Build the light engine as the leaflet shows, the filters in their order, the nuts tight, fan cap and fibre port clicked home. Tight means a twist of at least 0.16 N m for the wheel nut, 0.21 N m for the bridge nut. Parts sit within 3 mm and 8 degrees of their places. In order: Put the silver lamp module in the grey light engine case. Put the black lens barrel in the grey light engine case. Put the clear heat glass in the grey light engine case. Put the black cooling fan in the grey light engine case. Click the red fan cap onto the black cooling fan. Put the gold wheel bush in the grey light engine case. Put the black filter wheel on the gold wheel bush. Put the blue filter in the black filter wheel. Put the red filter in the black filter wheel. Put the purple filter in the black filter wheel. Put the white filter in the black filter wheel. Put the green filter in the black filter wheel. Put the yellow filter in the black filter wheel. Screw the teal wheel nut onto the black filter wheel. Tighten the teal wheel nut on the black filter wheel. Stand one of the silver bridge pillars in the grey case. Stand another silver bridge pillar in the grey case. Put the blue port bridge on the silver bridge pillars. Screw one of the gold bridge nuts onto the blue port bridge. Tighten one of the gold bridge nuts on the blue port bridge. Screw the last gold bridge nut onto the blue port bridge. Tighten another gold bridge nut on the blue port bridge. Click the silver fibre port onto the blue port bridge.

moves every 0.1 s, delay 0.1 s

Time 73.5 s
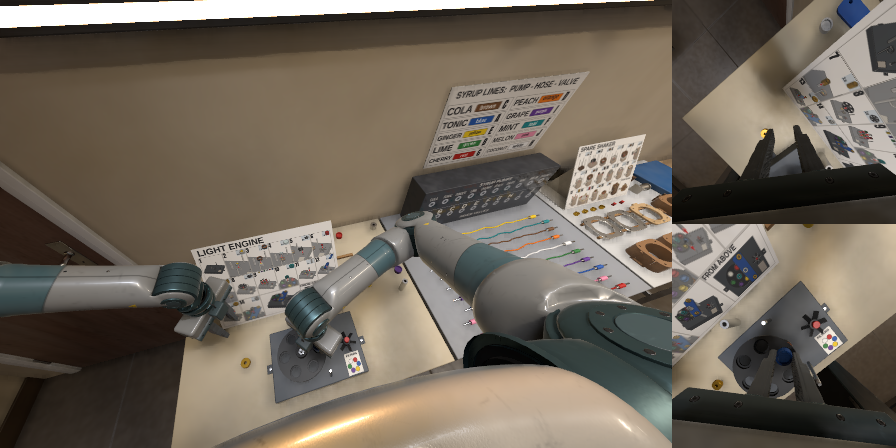C550 R489674288500600500583500445028e555612340 L426667299501600500524500597035e352565274

R501502498
R501504497
R501506497
R501507498
R500507498
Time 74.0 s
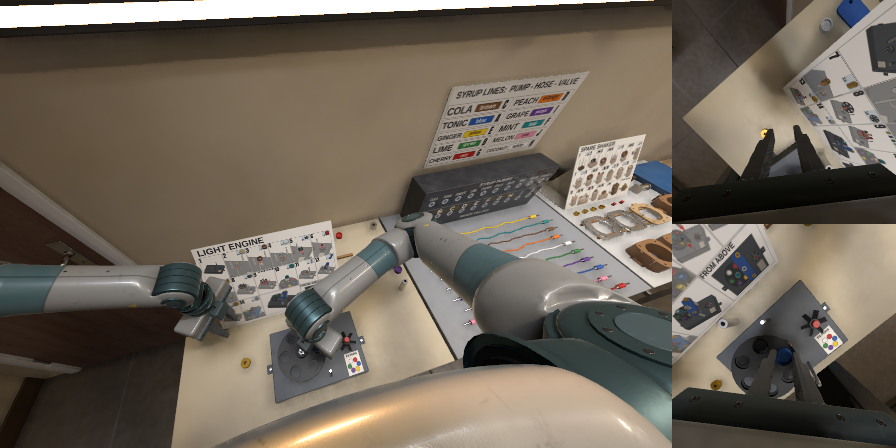C550 R489675288501600500583499445028e555613340 L426667299501600500524500597035e352565274

R500507499
hold
R501502499
hold
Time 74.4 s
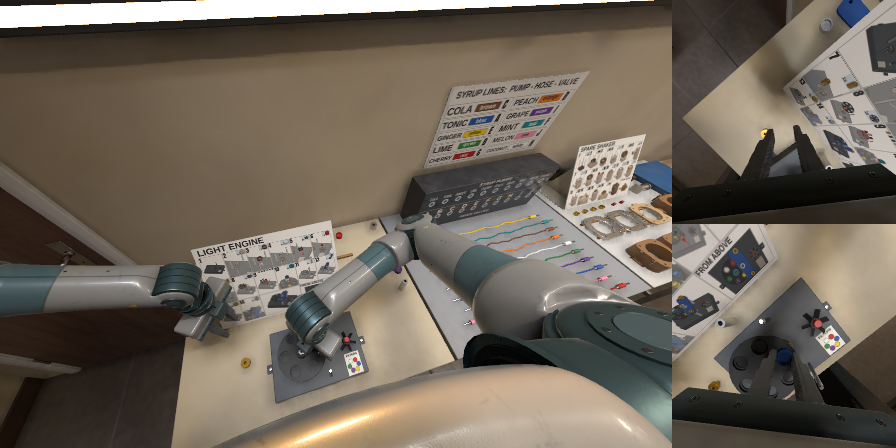C550 R489677288501600500583499445028e555614339 L426667299501600500524500597035e352565274

hold
hold
R501500499500500500515
R501500499500500500508
hold
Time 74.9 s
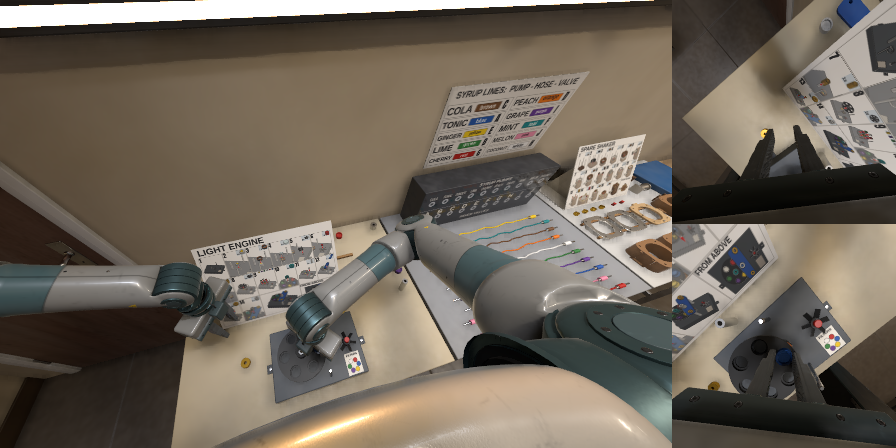C550 R489677287500600500583500445043e555614339 L426667299501600500524500597035e352565274

hold
R502494500
R502486500
R504475504
